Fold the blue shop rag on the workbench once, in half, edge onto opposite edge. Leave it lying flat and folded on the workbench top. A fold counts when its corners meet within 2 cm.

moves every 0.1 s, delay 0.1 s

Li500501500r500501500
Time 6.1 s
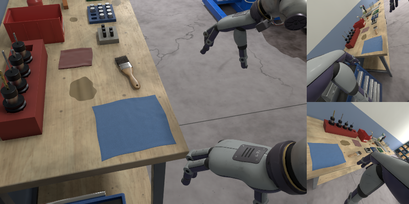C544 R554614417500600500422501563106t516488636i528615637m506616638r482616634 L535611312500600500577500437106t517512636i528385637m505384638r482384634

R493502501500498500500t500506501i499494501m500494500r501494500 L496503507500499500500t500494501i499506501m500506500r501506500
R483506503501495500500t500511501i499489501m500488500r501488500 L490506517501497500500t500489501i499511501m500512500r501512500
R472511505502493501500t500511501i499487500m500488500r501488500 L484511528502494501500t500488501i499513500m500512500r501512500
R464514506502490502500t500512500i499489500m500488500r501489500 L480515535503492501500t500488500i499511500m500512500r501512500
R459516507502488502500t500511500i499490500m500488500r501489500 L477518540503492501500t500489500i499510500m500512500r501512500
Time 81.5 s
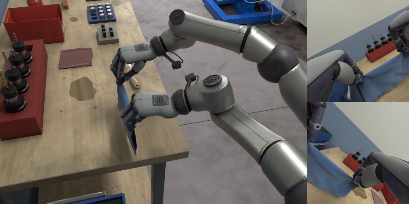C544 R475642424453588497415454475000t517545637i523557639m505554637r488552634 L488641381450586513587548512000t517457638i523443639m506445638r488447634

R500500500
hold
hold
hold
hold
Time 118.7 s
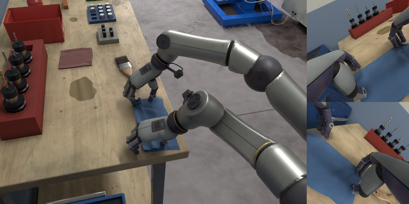C544 R493672431500600504404501472035t517529635i525581637m505581637r486580634 L500670383491598519600508506063t516491637i526411638m506411638r485411634

Rt500499500r500497500 Lt498493500
Rt499497501i500500501r500497500 Lt499493500
Ri500499500m500498500r500497500
Rm500499500 Lt499495500
Rr500498500
Rt500498500
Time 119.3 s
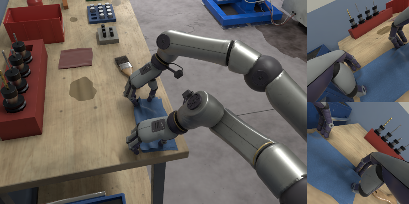C544 R493672431500600504404501472036t517527636i525580638m506579637r486575634 L500670383491598519600508506058t516485637i526411638m506411638r485411634

hold
Rt500498501i500500501
hold
Rm500500501
Rm500499501r500499500 Lt499498500
Ri500499500
Rt500501500m500498500r500498500 Lt499499500
hold
R500503500500500500500
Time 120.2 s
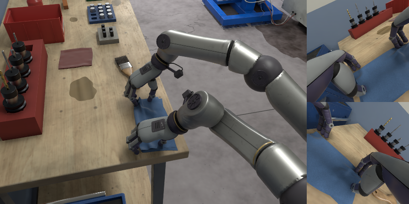C544 R493672431499600504404500472035t517527637i525580638m506577638r486573634 L500670383491598519600508506058t516485637i526411638m506411638r485411634

R500504500500500501500 Lt500499500
Rm500499500
Ri500499500
R500504500 Lt499500500
hold
Rt498489500
Rt497485500
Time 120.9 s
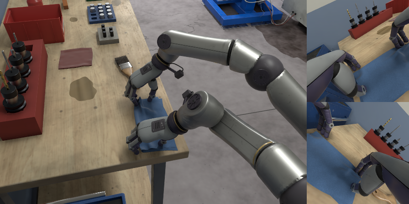C544 R493672431499600504404500472037t516524637i525579638m506576638r486573634 L500670383491598519600508506058t516485637i526411638m505411638r485411634

hold
hold
Rt499495500
Lt500501500
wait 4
R500500501 L500500501
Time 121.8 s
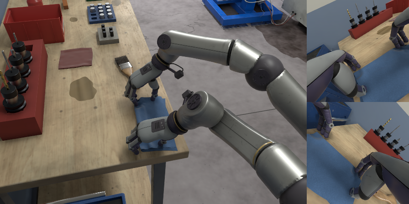C544 R493672431498600504404500472047t515514637i525578638m505576638r486573634 L500670383491598519600508506058t517486637i526411638m506411638r485411634

R500497501 L500497501
R500492500 L500492501500500501500
R501486499 L501486500
R503479498 L502479497
R506473496 L504473494
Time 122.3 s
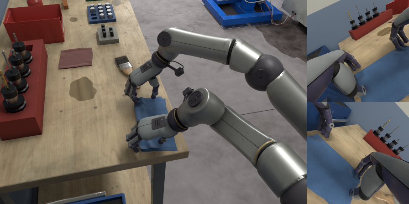C544 R493668431499600504404500472049t514512637i525579638m506576638r486573634 L500666383491598519599509506059t517486637i526411638m506411638r485411634

R513467491 L509466487
R520462486 L515462481
R526462482 L519463475
R528468481499500500500 L521468473
R527475482 L520475474
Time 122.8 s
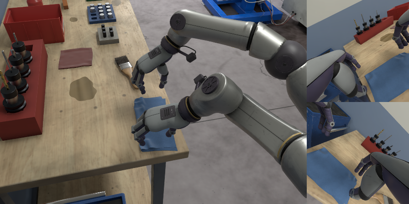C544 R503649424498600504404500472049t514512637i525579638m505576638r486573634 L507648374490598519599509506059t517486637i526411638m505411638r485411634

R522482485 L516482479
R512491492 L508491489
L503497496
hold
hold
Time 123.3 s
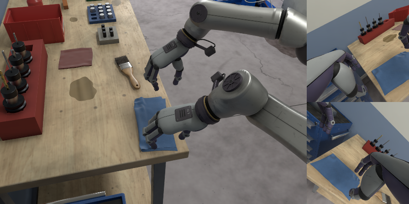C544 R511643419498600503404499472049t514512637i525579638m505576638r486573634 L513641366490598519599509506059t517486637i526411638m505411638r485411634

hold
R500500500
hold
hold
hold
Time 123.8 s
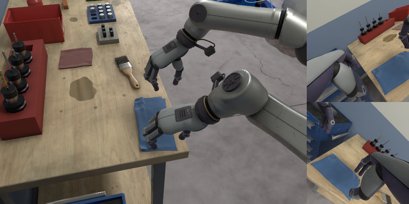C544 R511643419498600503404499472049t514512637i525579638m505576638r486573634 L513641367490598519599509506059t517486637i526411638m506411638r485411634

hold
hold
hold
hold
hold
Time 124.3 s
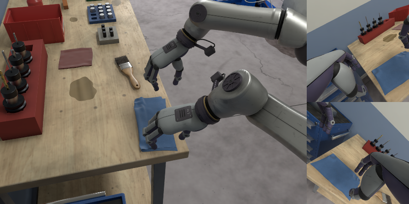C544 R511643419498600503404499472049t514512637i525579638m506576638r486573634 L513641367490598519599509506059t517486637i526411638m506411638r485411634

done
